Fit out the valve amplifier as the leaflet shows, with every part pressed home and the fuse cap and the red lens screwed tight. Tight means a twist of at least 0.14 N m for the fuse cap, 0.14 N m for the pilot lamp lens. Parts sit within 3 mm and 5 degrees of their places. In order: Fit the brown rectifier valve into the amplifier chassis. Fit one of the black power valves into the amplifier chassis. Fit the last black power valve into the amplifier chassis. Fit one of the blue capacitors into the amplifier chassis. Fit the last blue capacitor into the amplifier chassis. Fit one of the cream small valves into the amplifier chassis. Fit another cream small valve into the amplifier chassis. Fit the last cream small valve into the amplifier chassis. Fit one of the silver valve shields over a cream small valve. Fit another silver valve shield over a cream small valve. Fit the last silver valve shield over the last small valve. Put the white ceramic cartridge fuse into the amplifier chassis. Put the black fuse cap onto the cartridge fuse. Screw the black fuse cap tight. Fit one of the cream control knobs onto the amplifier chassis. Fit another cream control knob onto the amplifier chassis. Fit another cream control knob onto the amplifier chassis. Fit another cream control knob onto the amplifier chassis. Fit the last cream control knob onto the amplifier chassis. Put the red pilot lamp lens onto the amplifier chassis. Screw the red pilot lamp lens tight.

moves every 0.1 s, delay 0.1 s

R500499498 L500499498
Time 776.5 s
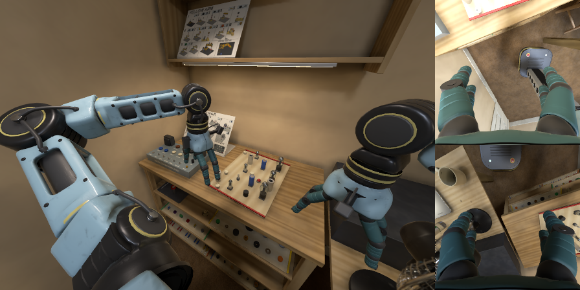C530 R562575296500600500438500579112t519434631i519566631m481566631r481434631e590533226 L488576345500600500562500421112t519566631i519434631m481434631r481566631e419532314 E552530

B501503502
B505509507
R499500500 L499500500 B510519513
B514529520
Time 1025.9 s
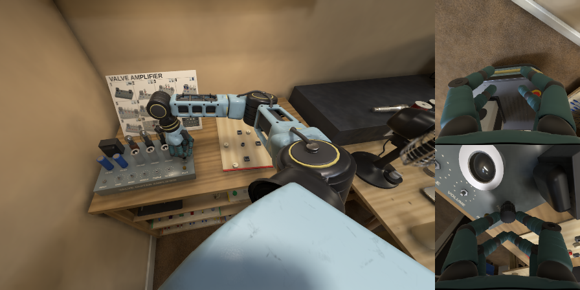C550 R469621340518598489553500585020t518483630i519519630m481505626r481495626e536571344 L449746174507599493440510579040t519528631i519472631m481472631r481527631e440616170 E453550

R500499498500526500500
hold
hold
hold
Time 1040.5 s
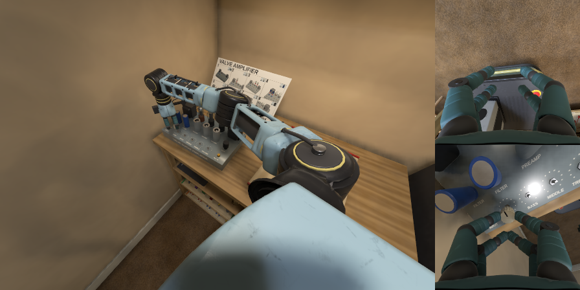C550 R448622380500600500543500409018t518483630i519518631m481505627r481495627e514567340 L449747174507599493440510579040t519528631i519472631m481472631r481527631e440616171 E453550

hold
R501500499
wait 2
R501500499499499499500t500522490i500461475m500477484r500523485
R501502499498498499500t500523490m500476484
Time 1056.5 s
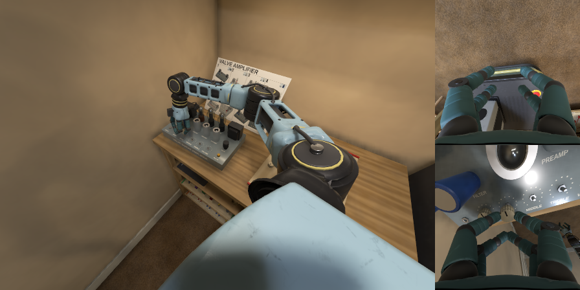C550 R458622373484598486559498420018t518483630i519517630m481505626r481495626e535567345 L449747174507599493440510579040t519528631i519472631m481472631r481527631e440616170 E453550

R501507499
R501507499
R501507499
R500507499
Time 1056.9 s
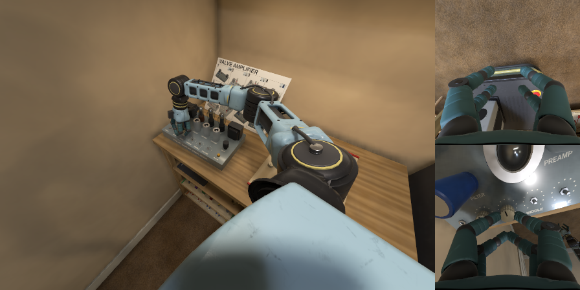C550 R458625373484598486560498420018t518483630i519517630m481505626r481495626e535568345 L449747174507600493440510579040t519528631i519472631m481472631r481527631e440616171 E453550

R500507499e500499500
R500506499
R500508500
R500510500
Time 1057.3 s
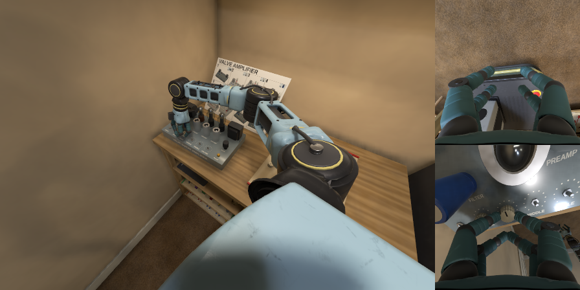C550 R458626373484598486560498420018t518483630i519517630m481505626r481495626e534567346 L448747174507600493440510579040t519528631i519472631m481472631r481527631e440616171 E453550

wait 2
Rt500522490i500463477m500477485r500523485
R501506500t500511496i500480492m500488494r500512494
R501504500t500499500i500501500m500501500r500499500
R500502500t500498500i500503500m500502500r500498500
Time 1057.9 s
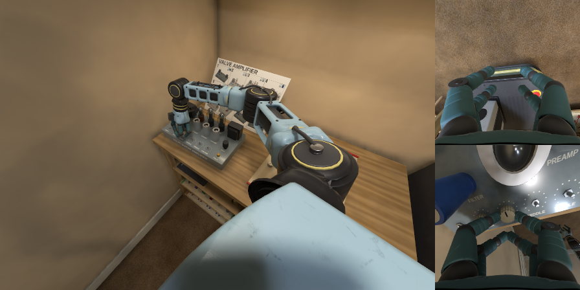C550 R458626373485598486560498420019t518483630i519518630m481505627r481495627e534567346 L448747174507600493440510579040t519528631i519472631m481472631r481527631e440616171 E453550

R500500500t500496500i500504500m500504500r500496500
Rt500494500i500505500m500511501r500489501
Rt500494501i500505500m500513503r500487503
Rt500497501i500505500m500513503r500487503
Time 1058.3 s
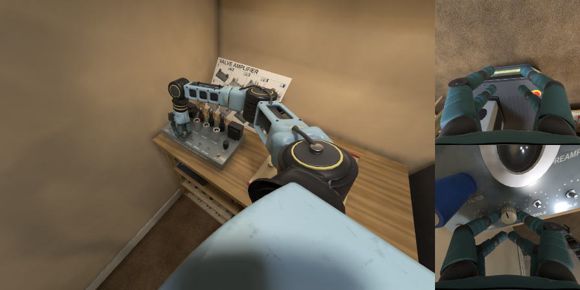C550 R458627373484598486560498420029t518478630i519523630m481512627r481488627e535567345 L449746174507599493440510579040t519528631i519472631m481472631r481527631e440616170 E453550

Ri500501501m500509503r500491503
Rm500506502r500494502
hold
Ri500499500
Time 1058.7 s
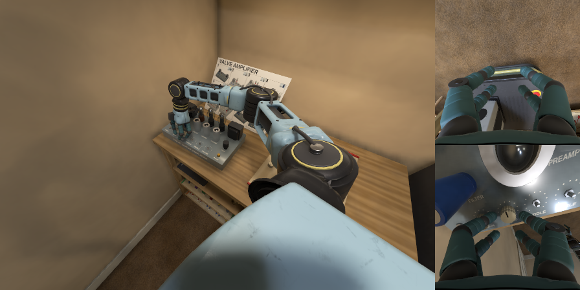C550 R458626373484598486560498420033t518476631i519525631m481523631r481477631e535567345 L449746174507599493440510579040t519528631i519472631m481472631r481527631e440616170 E453550

R501499499
R502499498m500501500
hold
hold
hold
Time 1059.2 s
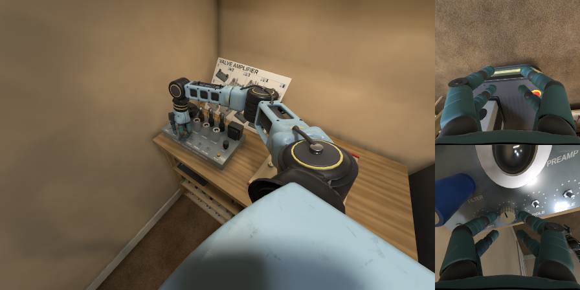C550 R459626372484598486560498420033t518476631i519525631m481524631r481476631e535567345 L449747174507599493440510579040t519528631i519472631m481472631r481527631e440616170 E453550

R501500499
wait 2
R501488499t500499500i500501500m500501500r500498500
R501476499500501500500
R506467498500503499500
R514464496500507498500
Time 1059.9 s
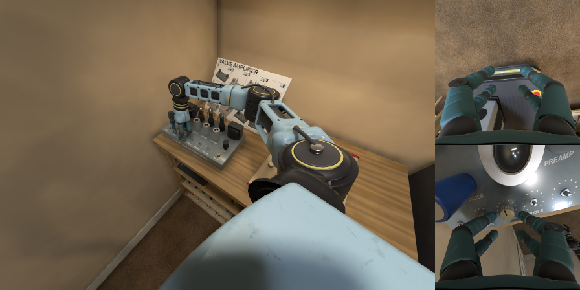C550 R459622372484598486560498420034t518475631i519525631m481525631r481475631e537565345 L449746174507599493440510579040t519528631i519472631m481472631r481527631e440616170 E453550

R529465493500513497500
R543468490500520495500
R559472489501528494500
R571475488501534492500
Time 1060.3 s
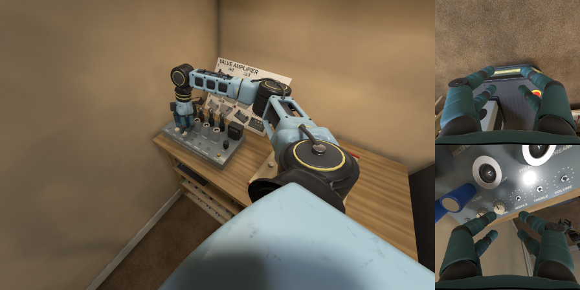C550 R468611370486598489546497411034t518475631i519525631m481525631r481474631e549561345 L449747174507599493440510579040t519528631i519472631m481472631r481527631e440616170 E453550

R578480489501537492500
R581484490501539493500
R582488492502540493500
R583490495503541494500
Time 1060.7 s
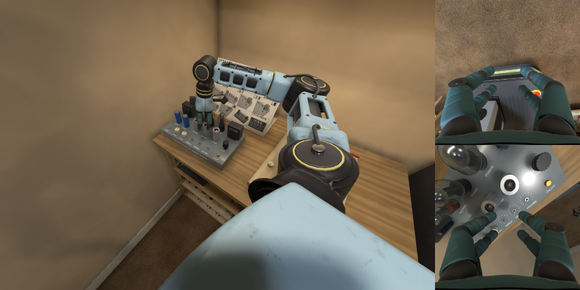C550 R493605368490599497505498400034t518475631i519525631m481525631r481474631e572556338 L449746174507600493440510579040t519528631i519472631m481472631r481527631e440616170 E453550

R583493498503542495500
R584495501504542496500e554481453
R583497504504543496500
R583499507505543497500
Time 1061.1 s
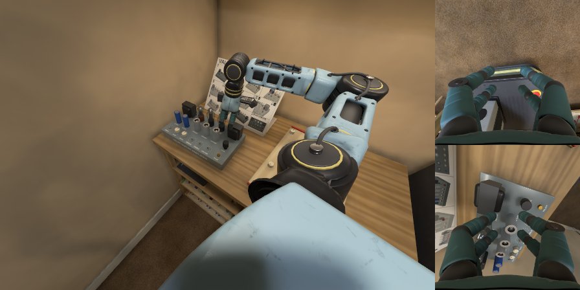C550 R520603368495600505459503409034t518475631i519525631m481525631r481474631e590549323 L448747174507600493440510579040t519528631i519472631m481472631r481527631e440616171 E453550

R582501510506543498500
R582502513507542499500
R581504516508542500500e521492458
R580506519508541501500
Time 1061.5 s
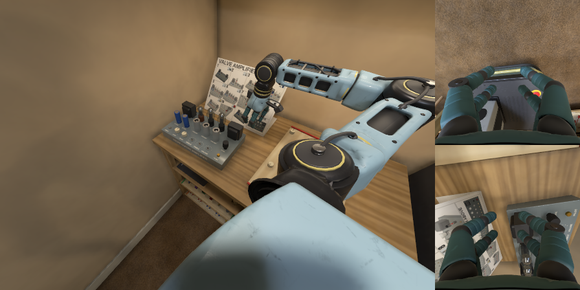C550 R547603372501599513421509439034t518475631i519525631m481525631r481474631e600545308 L448747174507600493440510579040t519528631i519472631m481472631r481527631e440616171 E453550

R579508522509541502500
R578510525509540502500
R576513527510540503500
R573516529511538503500e503504493
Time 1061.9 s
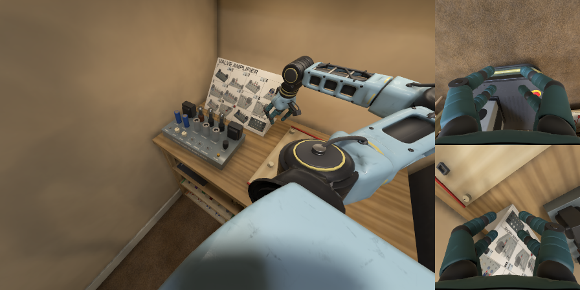C550 R573606380506598521402510482034t518475631i519525631m481525631r481474631e603543300 L448746174507600493440510579040t519528631i519472631m481472631r481527631e439616171 E453550

R568519529511535504500e501507500
R560522528510531504500e499510507
R550525525508526503500e498511509
R540526521507521502500e496510513
